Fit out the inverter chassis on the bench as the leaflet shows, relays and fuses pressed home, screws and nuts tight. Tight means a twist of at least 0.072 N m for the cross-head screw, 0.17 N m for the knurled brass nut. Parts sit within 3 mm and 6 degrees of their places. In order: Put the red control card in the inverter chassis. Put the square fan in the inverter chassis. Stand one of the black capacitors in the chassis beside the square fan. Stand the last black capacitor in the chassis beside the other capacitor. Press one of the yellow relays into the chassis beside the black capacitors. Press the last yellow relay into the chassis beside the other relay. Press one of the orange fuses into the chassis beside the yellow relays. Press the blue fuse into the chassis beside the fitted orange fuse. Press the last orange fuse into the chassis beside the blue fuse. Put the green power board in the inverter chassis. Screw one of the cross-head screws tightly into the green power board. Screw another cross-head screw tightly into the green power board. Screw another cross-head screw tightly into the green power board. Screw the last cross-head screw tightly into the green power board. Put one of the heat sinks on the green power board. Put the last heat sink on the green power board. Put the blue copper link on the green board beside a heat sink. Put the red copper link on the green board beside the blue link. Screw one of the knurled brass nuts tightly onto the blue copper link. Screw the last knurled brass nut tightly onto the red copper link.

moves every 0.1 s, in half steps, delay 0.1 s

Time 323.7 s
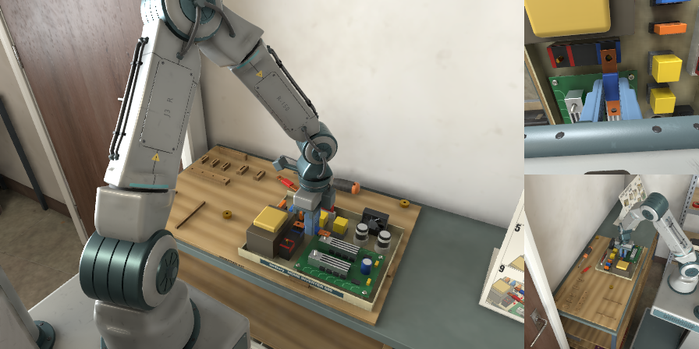C535 R528660422502600500550499586017e472533407

R502510501
hold
hold
hold
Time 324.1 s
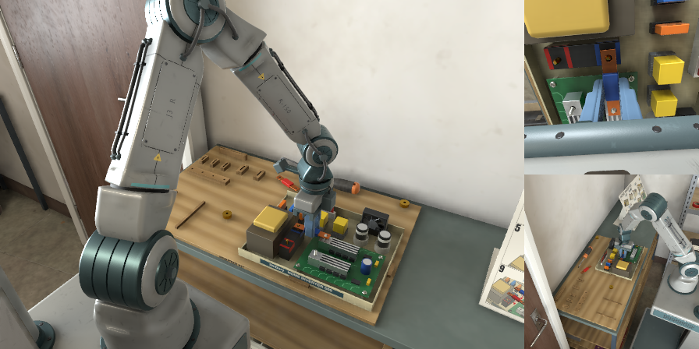C535 R528661423501600500550500586017e473534408

R500508500
R500514500
R500512500
hold
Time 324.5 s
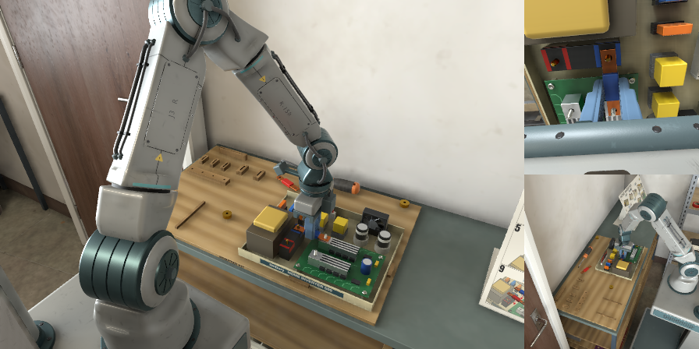C535 R528663423501600500550500586017e474535408

hold
R500502500498500499515
R500502500500500500511
hold
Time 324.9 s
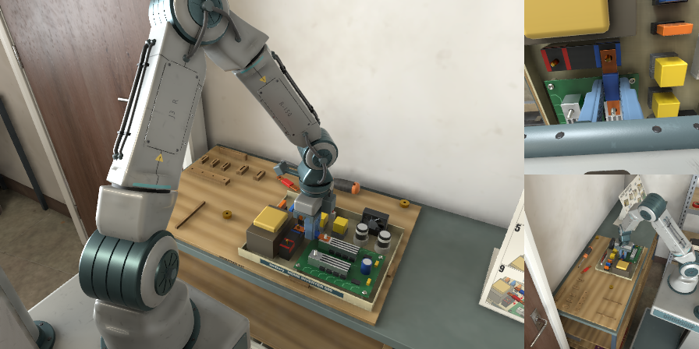C535 R528663423501600500550500586031e475535408

hold
hold
hold
R499480502
R497460510500504500504
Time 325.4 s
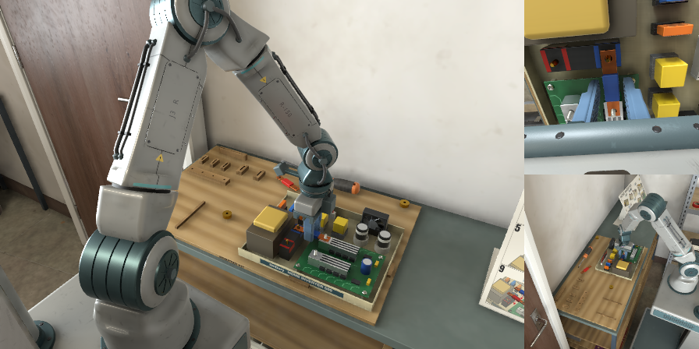C535 R528663423501600500550499586028e475535408

R492454540500508500500
R489460573500514500500
R486476597500516500500
R483490605500516500500
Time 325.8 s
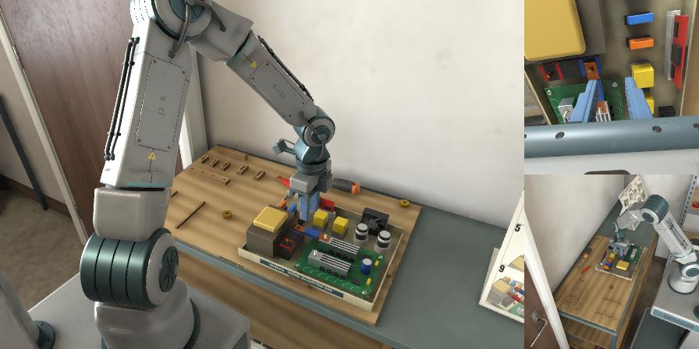C535 R526654434501600500557499582032e468533408

R482500606500516500500
R481502608500516500500e474544554
R482506606500516500500e477550554
R483512605502516501500
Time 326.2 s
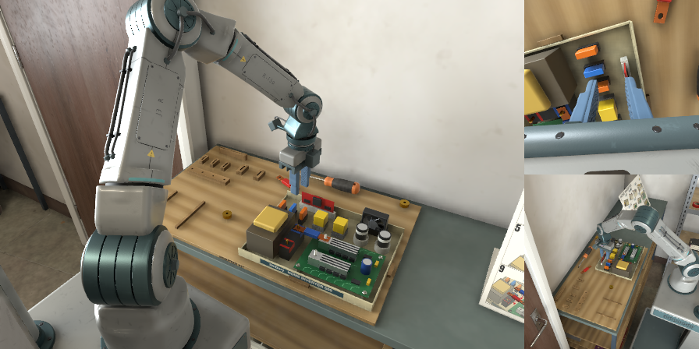C535 R522653457501600500566500575032e462541419

R484522600502516501500
R482532595502516501500
R483546581502514501500
R489552564500512500500
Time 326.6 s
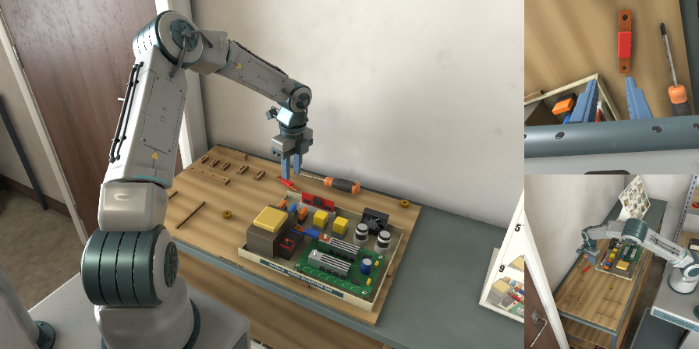C535 R519659478500600500575500566032e460553429

R496542542501508498500
R498528522503504499500
R499512509
hold
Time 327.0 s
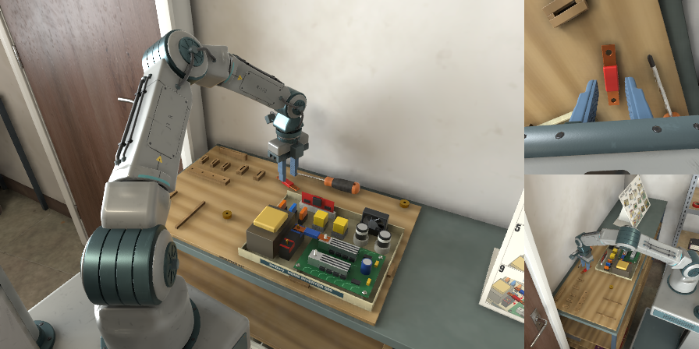C535 R518667486500600500578500562032e460563436

R500500500500502500500
hold
hold
R501512498500496500500
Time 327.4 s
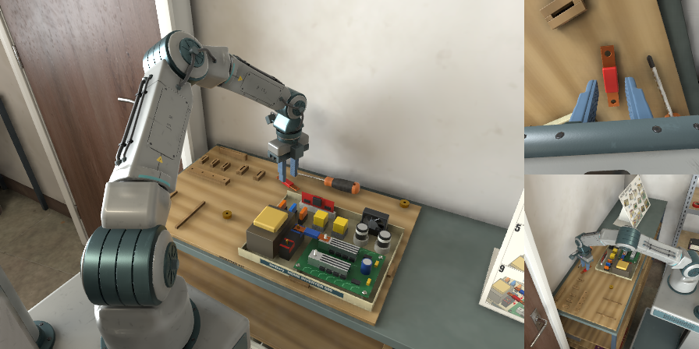C535 R518667486500600500579500562032e461563436

R499524497
R499526497500498500500
R499518497
R499510497
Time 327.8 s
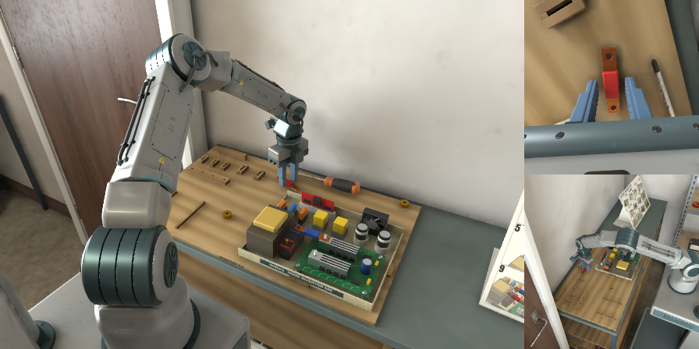C535 R518672486500600500578500563032e461565437

hold
hold
hold
R500500500500500500468
hold
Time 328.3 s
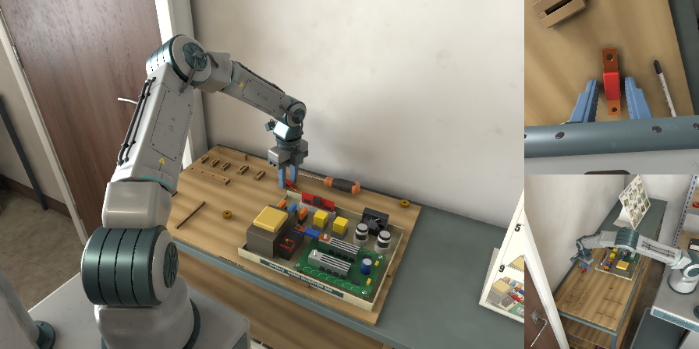C535 R518672485500600500577500563032e461566437

hold
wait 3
R500490500
R500480500
R498476499
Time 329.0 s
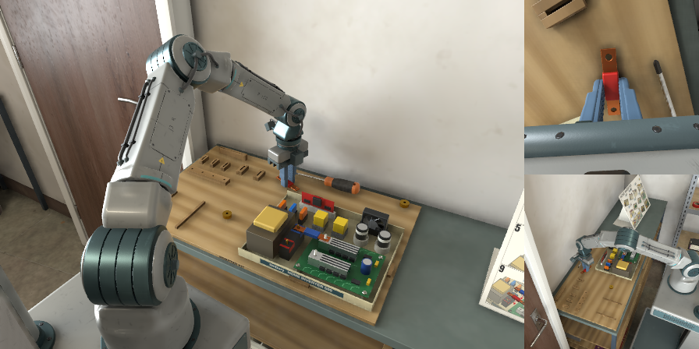C535 R518672485500600500577500563017e461565437

R497478501
R499484502
R500494500
hold
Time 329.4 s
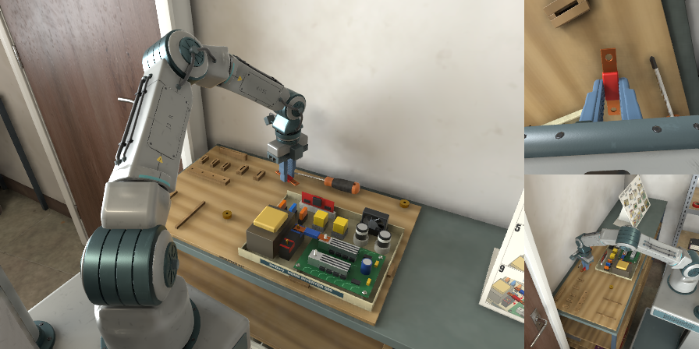C535 R517667486500600500577500563017e460563435

hold
R501482491500498500500
R502462478500494500500
R504440458500492500500
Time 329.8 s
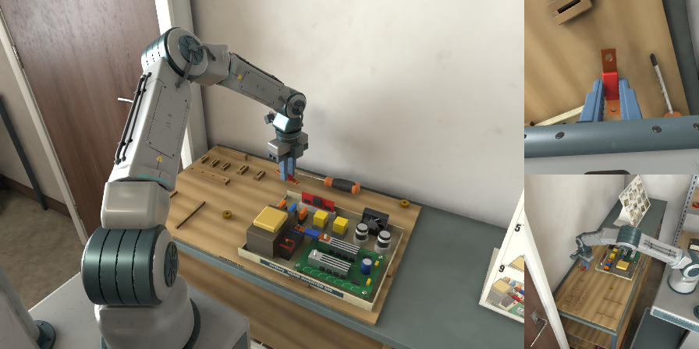C535 R517665484500600500577500564017e460562435

R505430442500490500500e486436458
R504432425500488500500e486432449
R505444412500486500500e492432444
R506462401499486502500
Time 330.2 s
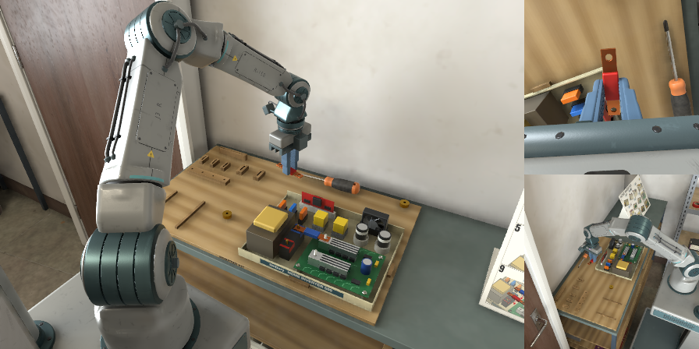C535 R518651471501600501571499570017e458549426

R508480395497488501500
R506492394497490501500
R503498394500488500500
R503498392500488500500
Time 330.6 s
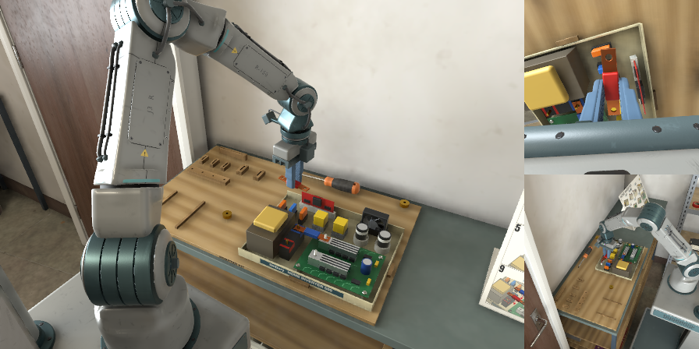C535 R519647448500600501565499576017e458536414

R503498392498488499500
R504504393497488501500
R503514394499488502500
R505528403500488500500
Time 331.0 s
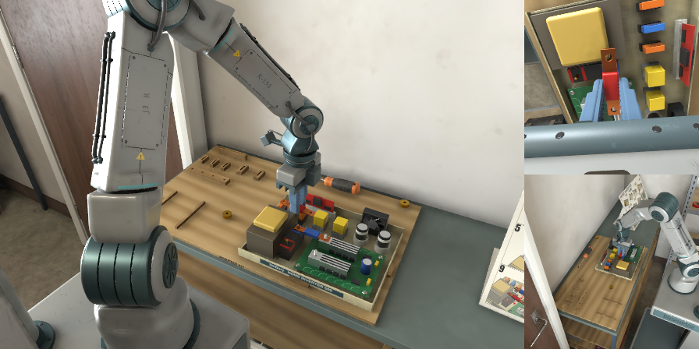C535 R520648425500600500557500582017e462528401

R505540419498488499500
R502542450498492499500
R501538479500496500500
R500522496
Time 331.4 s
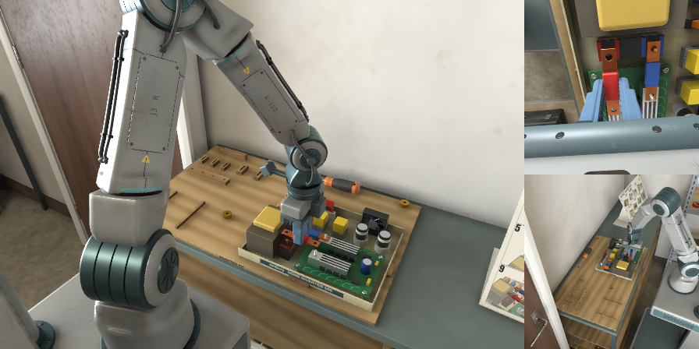C535 R520656410500600500551499586017e468526397

hold
hold
hold
R502502501499498502500
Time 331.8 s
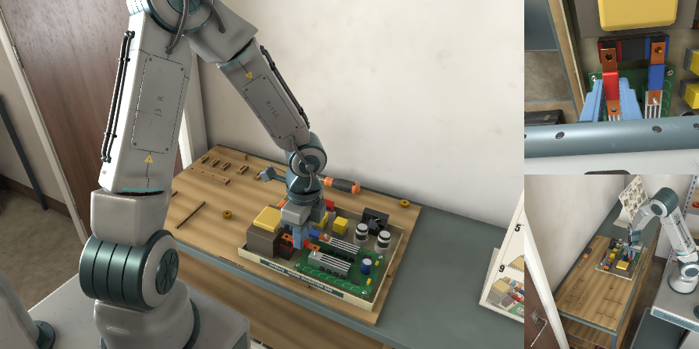C535 R520658410500600501551499586017e470527398

R502506501
R502508501
R503506499
hold
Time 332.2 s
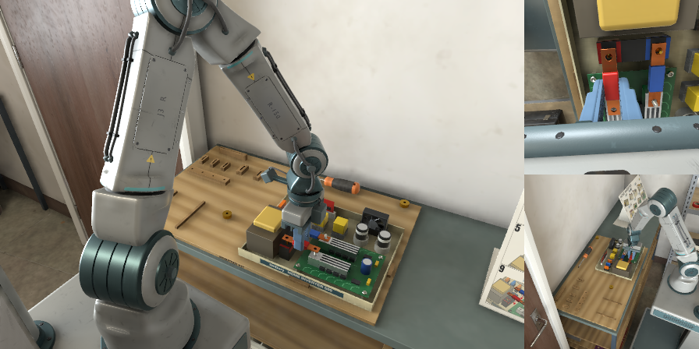C535 R520659410500600500550500587017e471528399

R500504500
R499508502
R500510500
R502506501
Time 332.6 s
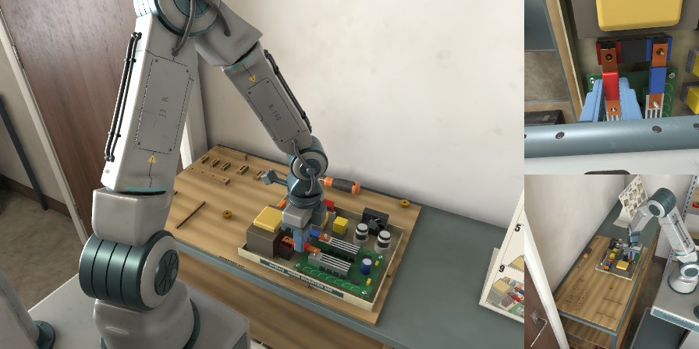C535 R521661410500600500550500587017e472529400

hold
hold
R499506497
R499512497
R498510499
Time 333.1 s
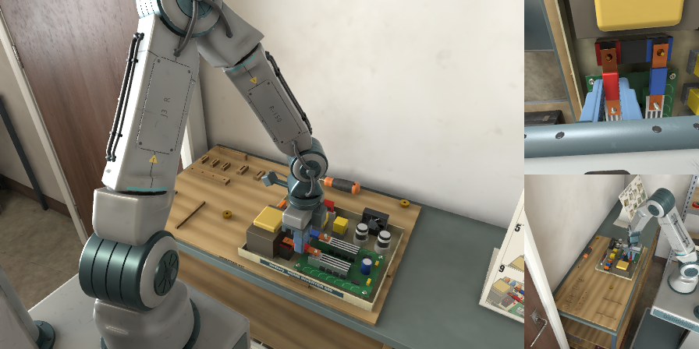C535 R521662410500600500550500587017e473529401

hold
hold
hold
R500500500500500500515
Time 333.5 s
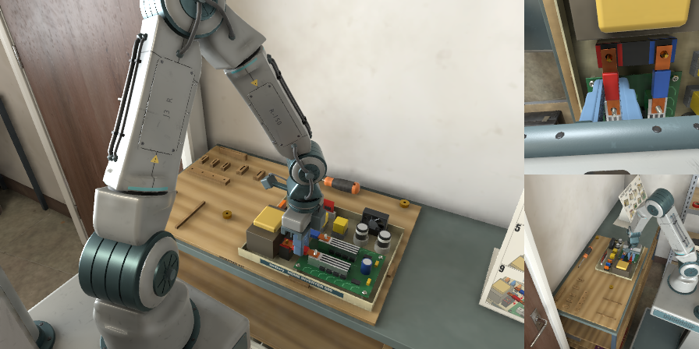C535 R520663410500600500550500587017e474530401

R500500500500500500511
hold
hold
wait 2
R500478500500492500500
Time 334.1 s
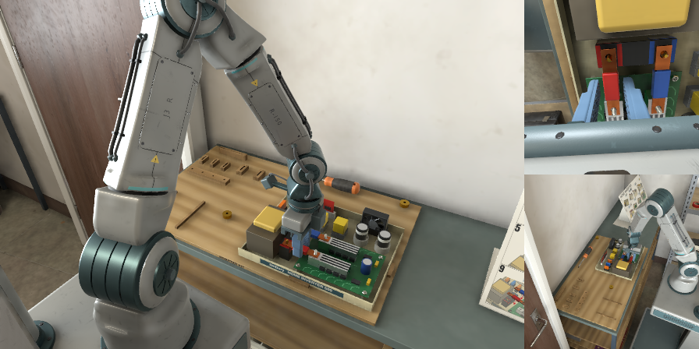C535 R520663410500600500550500587028e474530401

R495454504500482500511
R479438520500462500500
R461434537500444500500
R443448555500430500500
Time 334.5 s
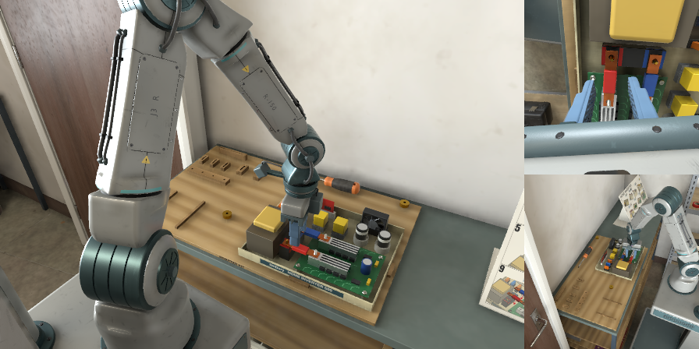C535 R516651414500600500525500597039e466524392

R432468566500424500500e459484479
R425486574500428500500e464494497
R418498577500432500500
R416508573500434500500
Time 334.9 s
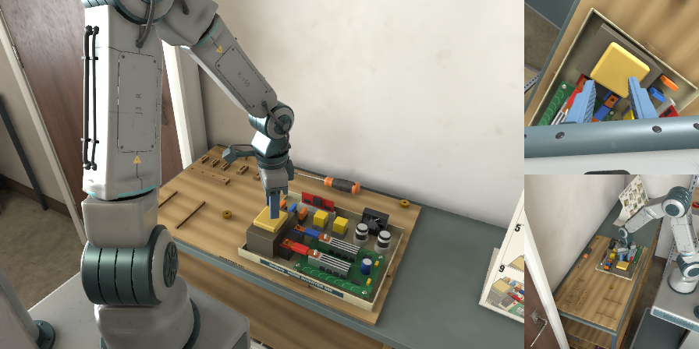C535 R502647427500600500478500597039e459521390

R415516570500432500500
R418534569500428500500
R425550565502428501500
R440564552501434503500
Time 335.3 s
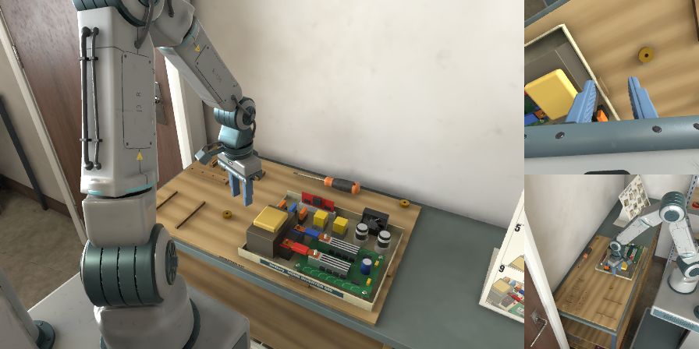C535 R484652442501600500431501573039e454524395

R456566538501442503500
R471554525502460501500
R484536511503476499500
R492518505500488500500
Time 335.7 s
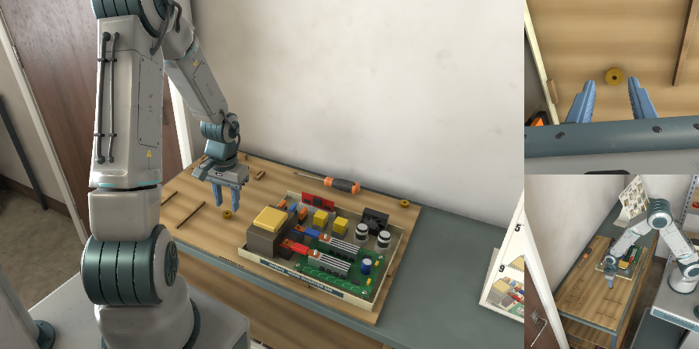C535 R476665450500600500410500543039e455531407

R499506502500496500500
hold
R501498498
hold
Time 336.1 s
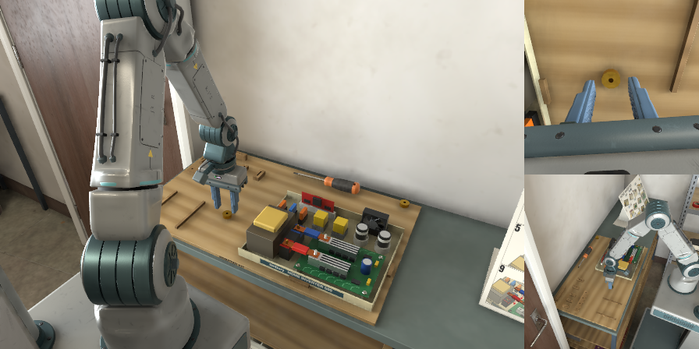C535 R475666450500600500408500540039e455532409

hold
R503512499
R504526500
R503528499
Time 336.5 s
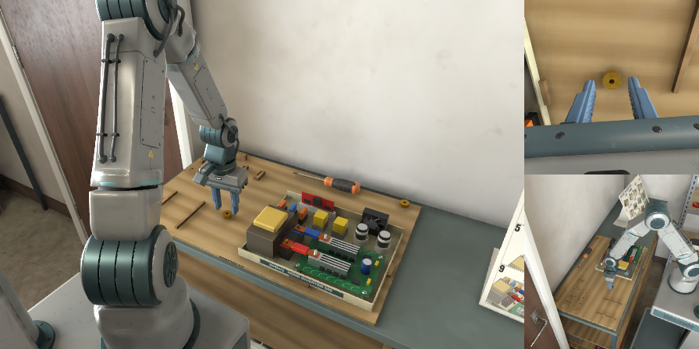C535 R475668450500600500408500540039e456532409

R500522500
R501512498
hold
hold
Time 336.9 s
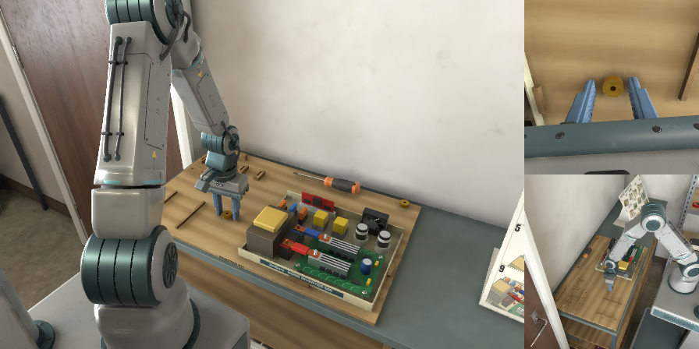C535 R476672450500600500408500540039e457535413

hold
R500500500500500500461
hold
R500500500
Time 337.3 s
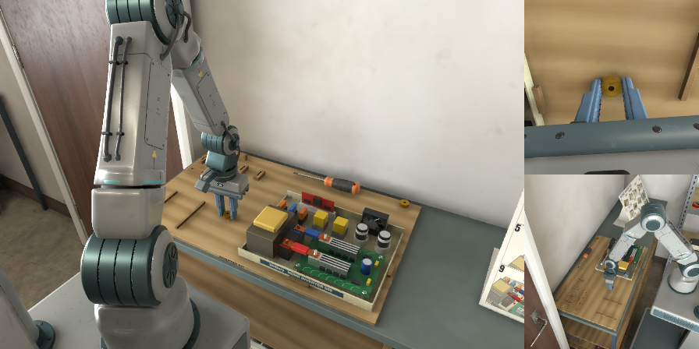C535 R476672450500600500408500540024e457535413

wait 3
R500492500
R500482500
R501478498
R501478498
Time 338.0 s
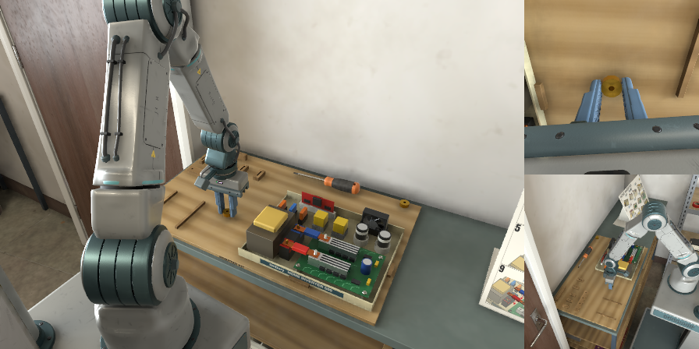C535 R476669450500600500408500540024e457534412

R500486500
hold
hold
hold
R504488498500488500500
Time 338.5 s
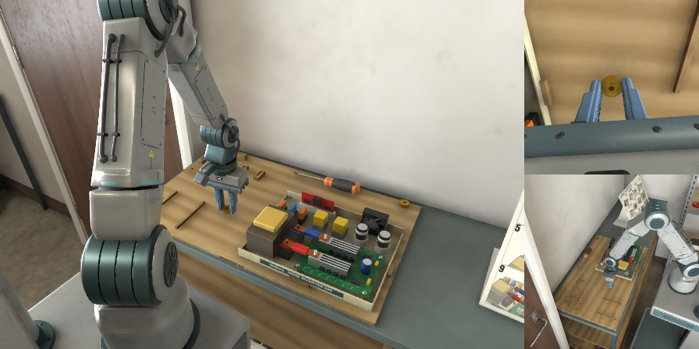C535 R476667450500600500408500540024e456533409

R509476494500474500500
R519462488499458502500
R529452483499442502500
R542446477500424500500
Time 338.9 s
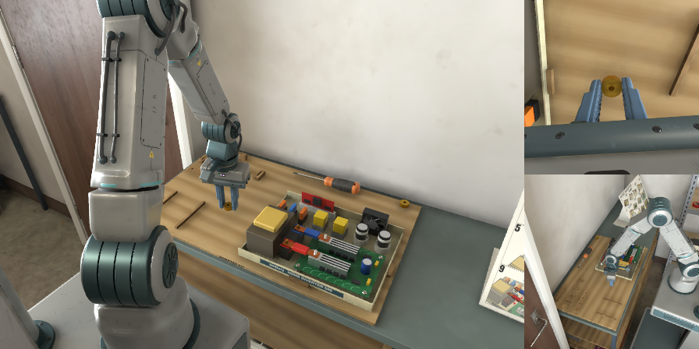C535 R478662448500600500403500522024e458530405

R554446469500410500500
R566454465500404500500e536478445
R572464462500402500500e535484454
R578476456500400500500e541490459
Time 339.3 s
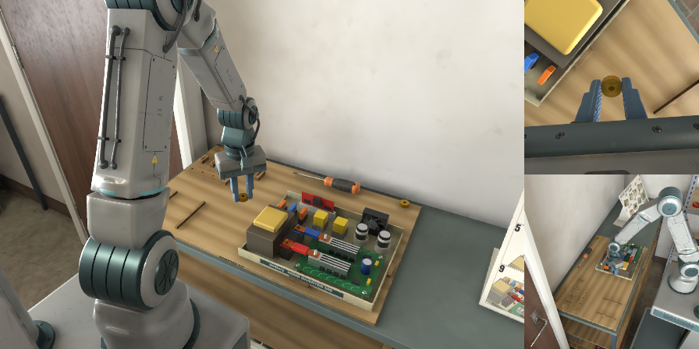C535 R489651442499600500408499460024e466524393

R585488453500400500500e545496464
R591494450500400500500e548500468
R591498450500400500500
R588500451500398500500
